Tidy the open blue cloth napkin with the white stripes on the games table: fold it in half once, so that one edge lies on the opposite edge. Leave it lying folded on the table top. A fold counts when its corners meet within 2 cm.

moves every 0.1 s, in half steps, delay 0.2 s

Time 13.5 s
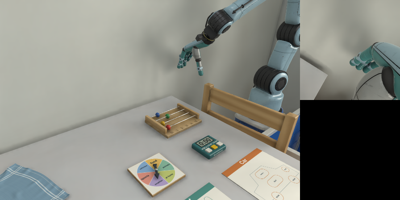C527 R550588514500600500439500579114t518487647i525624648m505625649r485625645l467623622e665487530

hold
R501492490500490500500
R501480478502476502500
R499468466502464502500
R498462460503456504500
R500460458503454504500
R502462457501452504500
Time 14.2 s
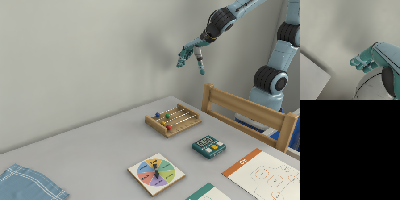C527 R550584510499600501429499570114t518487647i525624648m505625649r485625645l467623622e667487531

R502462457500452502500
R502460459501452504500
R496462456501452504500
R491466453501452504500
R476476443500452502500
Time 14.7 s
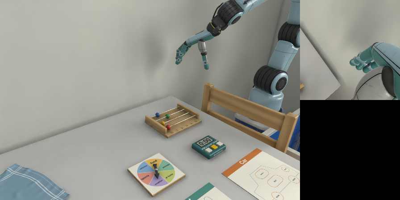C527 R550576502497600502409496542114t518487647i525624648m505625649r485625645l467623622e675487534

R456488431498452502500
R434502418498454502500
R417516411498454502500
R408522406498454502500
R404526406498454502500
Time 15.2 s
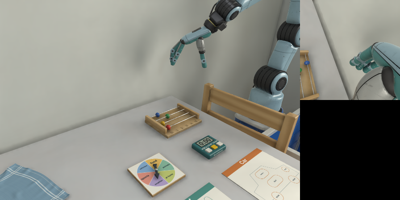C527 R542573488495600501401495510114t518487647i525624648m505625649r485625645l467623622e672486533

R402526405496454503500
R400526403496454503500
R398526403496454503500
R399526401497454505500
R399528401497456505500
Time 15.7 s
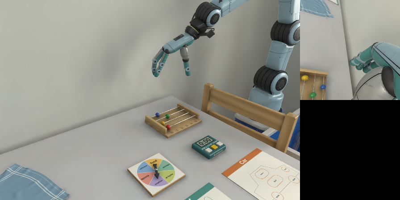C527 R523578469494600499403494477114t518487647i525624648m505625649r485625645l467623622e650486523

R396528403496458503500
R394532406496462503500
R392538408496468503500
R393544410496474503500
R393552412496478503500
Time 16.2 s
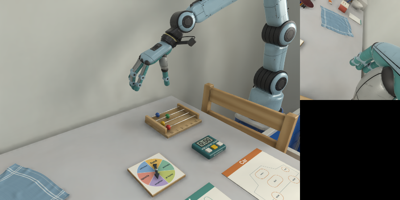C527 R501583450494600497414493449114t518487647i525624648m505625649r485625645l467623622e625491513

R395556414496482501500
R397556413496486503500
R397556415496488503500
R398556419496488503500
R396560421496488501500
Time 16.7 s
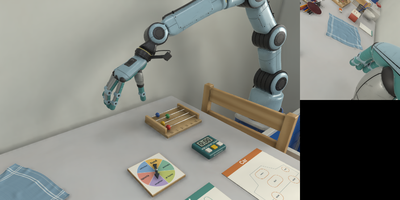C527 R480593432493600495423492437114t518487647i525624648m505625649r485625645l467623622e601503501

R394560422496486503500
R396560421496488503500
R398560421496488503500
R405558424498490500500
R413554427498492500500
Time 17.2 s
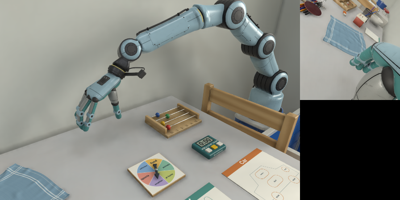C527 R458604417493600494429491430114t518487647i525624648m505625649r485625645l467623622e579522490

R422552430498494500500
R428550435498494502500
R445540449
R466526470
hold
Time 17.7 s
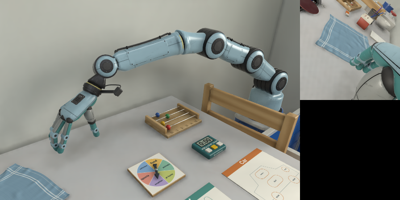C527 R441615402494600493433491426114t518487647i525624648m505625649r485625645l467623622e561549480

hold
hold
hold
Rt501500500i500501500
Rt524515503i501508497m500505500r500501500
Rt559549494i503526486m500517497r499511497l499503498
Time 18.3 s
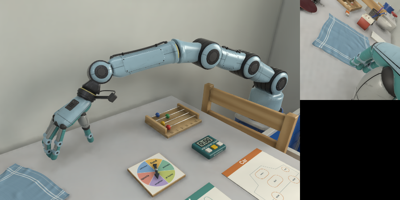C527 R438617400493599493433490426114t518487647i525624648m505625649r485625645l467623622e557559477

Rt569584472i505535478m500534491r498520493l494510493
Rt539603449i506540468m500543481r495537479l489518485
Rt495589448i504527476m501537477l488520482
Rt476553467i502512487l492513487
Rt483520488i501502497m500510490r498511489
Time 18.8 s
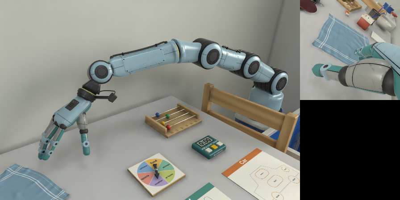C527 R438617400493599492433490426073t594568622i530657629m505660640r483648636l462630618e557559477

Rt488507498m500504496r499508492l498504495
R500504498t493503500i500501499l498504495
R499524492503498504500
R498546482505496507500t498501499l499505494
R496562474506494511500l499505494
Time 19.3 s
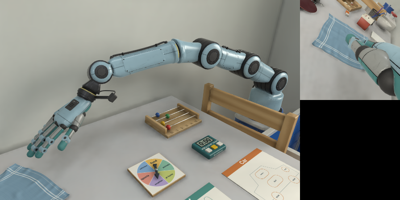C527 R438617400493599492433490426036t567623590i532671615m505683621r479672616l454641607e557559477

R494566471506494513500t500501499
R495564477506494513500
R494560483505494509500
R493550491505496507500t500500499
R494540497t501500500
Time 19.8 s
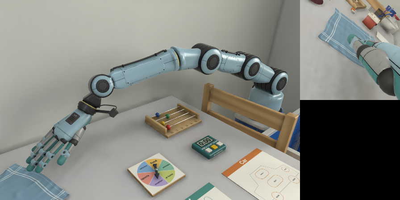C527 R437628396487599496437488424035t566624589i532671615m505683621r479672616l453644604e557564474

R496530499t501500500
R498524500500498502500t500500501
R503516506t499500500
R512510512500500500500t501499500
R523502523500504500500t500500499
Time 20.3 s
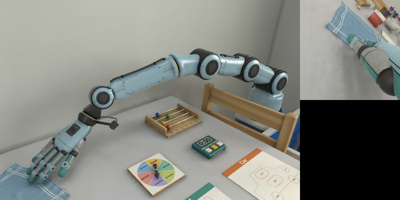C527 R436637395483599498439488422035t567623589i532671615m505683621r479672616l453644604e556569473

R537498537502506498500
R554498553502508498500t499501500m500499501
R566496566502510498500l500499500
R575496574504512497500
R579496578503512495500m500499501
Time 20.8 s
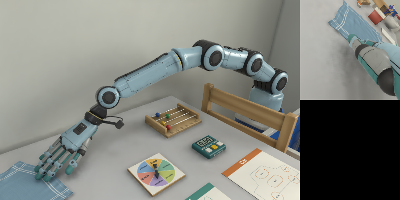C527 R441638400484599498437488423036t567624588i532671615m505683621r479672616l453644604e560558476

R579496578503512495500t501499500l499504494
R579496576503512495500e551408535
R579494574503512495500t499500500
R582492569505512493500t499500500
R586490567505512493500
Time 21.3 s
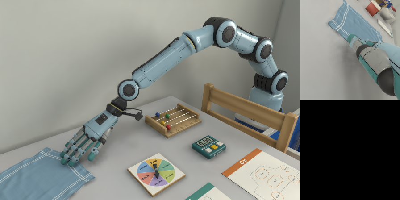C527 R456637415485599500430490429035t567623588i532671615m505683621r479672616l454643606e571537483

R590490564505512493500
R589490562505512493500
R587492561505512493500
R578494554505510493500
R565494544503508494500
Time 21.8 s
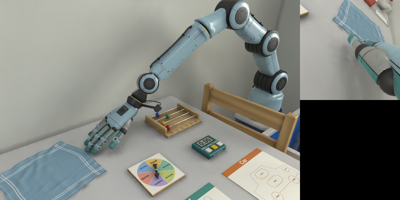C527 R474635429488599504424493435035t566623588i532671615m505682622r479672616l453643605e583521490

R542496526503506495500
hold
hold
hold
hold
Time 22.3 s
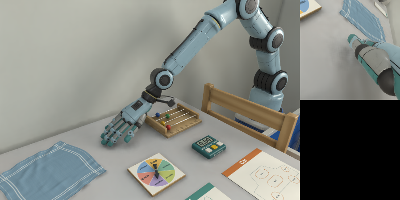C527 R486634436492599506420497440035t566623588i532671615m505682622r479672616l453643605e591513493

R500496500
R496474499498500500500
R487450494496500499500
R463432481492498499500
R439428466492494499500
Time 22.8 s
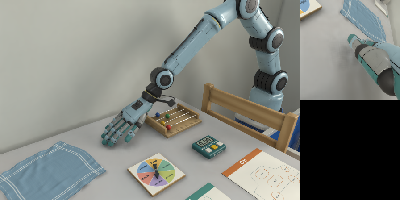C527 R487634436492599507420498440035t566623588i532671615m505682622r479672616l453643605e591513494

R418432451490492499500
R409438442490492499500
R406448436490492499500
R406458436492492499500
R409472438492492499500
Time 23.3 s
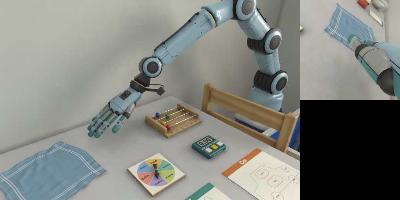C527 R473619428493600500423495437035t566623588i532671615m505682622r479672616l453643605e585517492

R411480438494492501500
R411486438492494501500
R415488441494494503500
R438492458
R466494476496498503500
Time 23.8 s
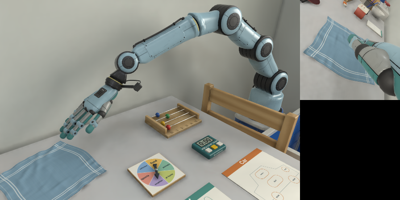C527 R456614417494600496426493433035t566623588i532671615m505682622r479672616l453643605e573529487

hold
hold
hold
R500500500
Rt504498501i500498502
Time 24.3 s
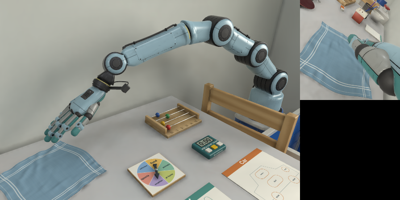C527 R448613411493600494427491432035t566623588i532671615m505682622r479672616l453643605e567537484

Rt522479513i498488512m500492507r500498503l500499500
Rt526445535i496473524m500475519r502487512l501499501
Rt500412552i494464526m500456524r504477519l506493507
Rt449395548i495466520m499461516r505467520l510487512
Rt434417526m499470509r504468516l511485512
Rt451454506m500484503r502477509
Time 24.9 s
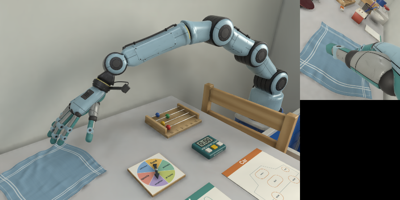C527 R448613411493600494427490432060t591573622i528646638m505656641r481659628l456639610e567537484

Rt480479497l503494504
Rt488492497l501499501
R495502497t492501499i500493501m500496500r500495501l501498502
R490508489t494506500i500492501m500495500r500494500l501497502
R483516482t498509501i500491501m500492500r500491500l501494503
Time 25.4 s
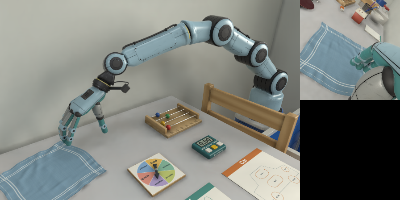C527 R448613411493600494427490432114t524488647i525625648m505625649r485626644l466623622e567537484

R483520478t500510501i500494500m500491500r500491500l500493504
R481522478i500493500m500490500r500490500l500493503
R479520477498500502500i500491500m500489500r500490500l500495503
R477520477t500489498i500490500m500489500r500489500l500494502
R477518477i500490500m500489500r500489500l500493503
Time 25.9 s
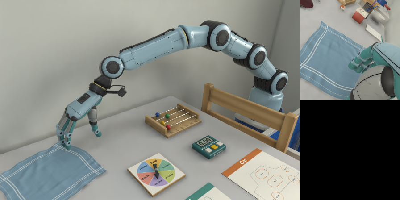C527 R445616408493600494427491432094t518500650i525612649m505613649r485613645l467615626e564543482

R477518477i500490500m500489500r500489500l500492502
R479518479i500489500m500489500r500489500l500493500
R479520479498500500500i500489500m500489500r500489500l500491500
R479520477i500489500m500489500r500489500l500491500
R481518480i500489500m500489500r500489500l500490500
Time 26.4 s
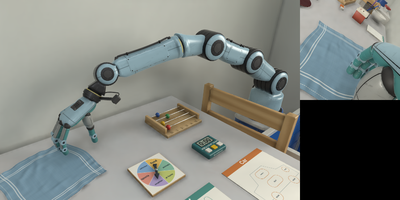C527 R440620403492599493427490432088t518489648i525596649m505595649r485596645l467602630e560552479

R488514488t500505501i500499500m499500500r500495500l500490500
R493514495t500517502i500496499m500500499r500497500l500491500
R498516498t500503500i500498500m500497500r500499500l500501500
R502518502t500501499i500496500m500496500r500498500l500501500
R509518505t500500499i500497501m500496501r500498500l500498500
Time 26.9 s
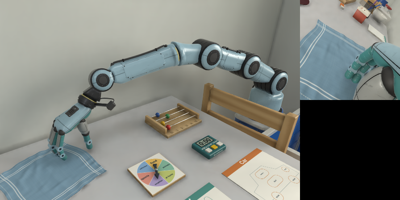C527 R436624400492599492427489432067t518500649i525583649m505585649r485582645l467586630e557560477

R521512517502502500500t500507499m500498500
R539512533502504500500t500510500l500496500
R557512551500506500500t500510500
R572510565500506500500t501508500
R583510575500506500500t500507500
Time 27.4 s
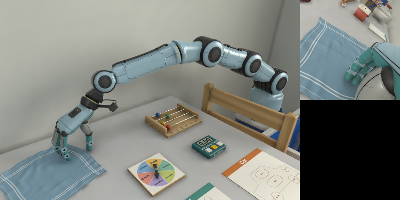C527 R440625403492599493426490433053t517508648i525579650m505580649r485580645l467584630e561551479

R590508578502506498500t500507500
R594508578502506498500t500507500
R595506576502506498500t500508500
R597504573502506498500
R597504571502506498500t500503501
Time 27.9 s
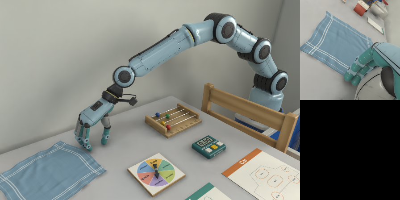C527 R455625416492599493424490436038t518524647i525579650m505580649r485580645l467583630e571533486

R596506567502506500500t500499501i500499499
R594506566502506500500t501508499i500494498m500497499
R585504557502506498500t500499501i500501500m500499500
R567500545t499497501
R545486530500504498500t499493502m500501501
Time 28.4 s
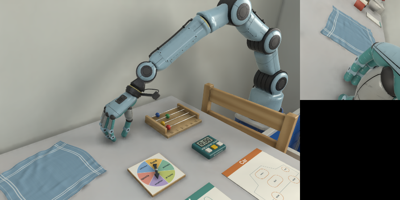C527 R474626429492599494421490440026t519534647i525577649m505579649r485580645l467583630e586518494

R523468517t499494501
R522454497502500500500m500501500
R537452473504498497500t500500499
R560460453503496495500t500501500
R579470441505494493500
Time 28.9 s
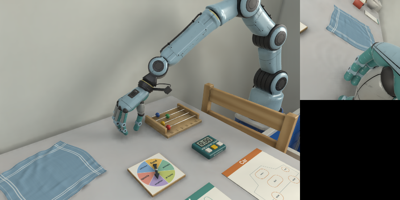C527 R484621435493600494419491442032t518530648i525580649m505580649r485580645l467583630e596510498

R590482439505494493500t500501500
R595492442505496493500
R581498457
R553500473
hold
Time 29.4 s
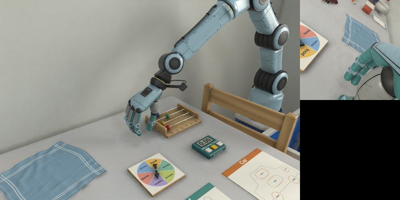C527 R498616424496600497421495439030t518532648i525580649m505580649r485580645l467583630e603505495

hold
hold
hold
R500500500
hold
R477498495
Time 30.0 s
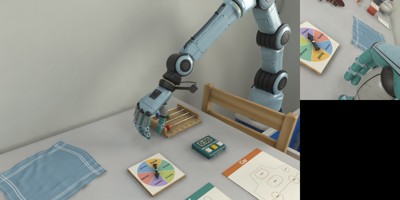C527 R505617421497600498421496439030t518532648i525580649m505580649r485580645l467583630e606503494

R438498486498498502500
R400496477
R379496474498496502500
R373492473497496505500
R371494473
R371496473497498505500
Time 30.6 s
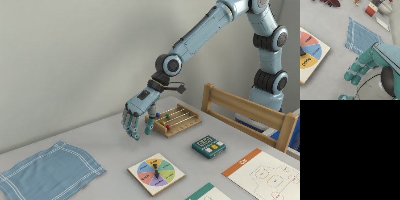C527 R492616418497600497422496438030t518532648i525580649m505580649r485580645l467583630e598509491

R375500471497498505500
R382508468495496505500
R388514463
R396518460497496505500
R403518457497496505500
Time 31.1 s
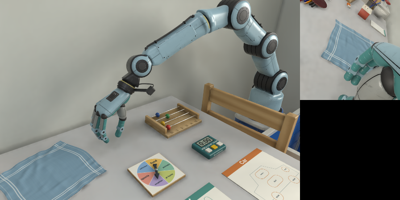C527 R466616413495600495423493436030t518532648i525580649m505580649r485580645l467583630e580524486

R407520458497496505500
R409520458497498505500
R418522463497498505500
R437528470
R459530481
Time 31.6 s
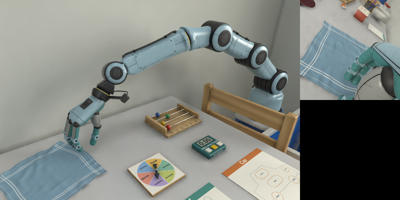C527 R446619405493600494425491434030t518532648i525580649m505580649r485580645l467583630e565544480

R476530489
R487528494
R495524497
R498518498
R500516500
